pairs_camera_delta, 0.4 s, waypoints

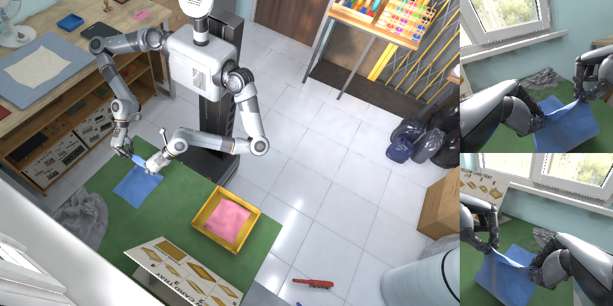R -465 9 1309, 25 72 65, -46 68 -57, 0, tips 17 34 124, 24 48 124, 6 46 124, -14 43 56. L -366 65 1278, -45 31 84, 59 -60 54, 0, tips 17 -33 124, 24 -48 124, 6 -46 124, -13 -42 58. Base. Camera 1274, 8 -53 -84

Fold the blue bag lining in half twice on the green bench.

R: position x=-15 y=+14 z=-22 rotation rx=+4.6 ry=+6.5 rz=-0.2 thumb thumb_x=+2 thumb_y=+18 thumb_z=-6 index index_x=-1 index_y=-10 index_z=-4 middle middle_x=+0 middle_y=-8 middle_z=-4 ring ring_x=+0 ring_y=+0 ring_z=+0 | L: position x=-14 y=+14 z=-22 rotation rx=+7.3 ry=+0.6 rz=-2.7 thumb thumb_x=+2 thumb_y=-21 thumb_z=-8 index index_x=-1 index_y=+10 index_z=-4 middle middle_x=+0 middle_y=+7 middle_z=-4 ring ring_x=+0 ring_y=+0 ring_z=-2 | base forward=+0 left=+0 turn_left=+0.0
